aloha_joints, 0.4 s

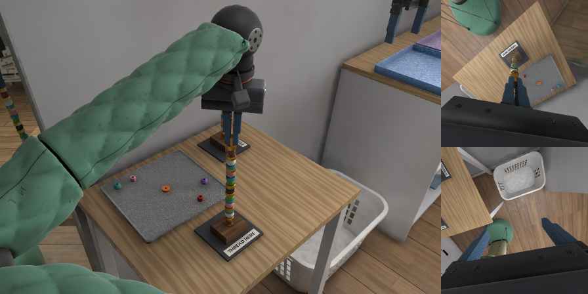R joints -9 123 27 113 -55 91 -146, 594 -441 362, 0 0 -100, 0 -100 0, 110. L joints 105 47 -76 123 112 -104 -144, 575 143 283, 0 0 -100, 70 71 0, 4. Torso joints 480. Base. Camera 106 528 712, 64 -49 -60, -60 -80 1
[1.825, 0.817, -1.330, 2.149, 1.949, -1.819, -2.518, 0.04, -0.163, 2.139, 0.478, 1.964, -0.952, 1.582, -2.556, 1.00, 0.480, 0.000, 0.000, 0.000]

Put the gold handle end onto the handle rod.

[1.824, 0.816, -1.332, 2.149, 1.948, -1.819, -2.518, 0.23, -0.164, 2.140, 0.478, 1.963, -0.952, 1.582, -2.557, 1.00, 0.480, 0.000, 0.000, 0.000]
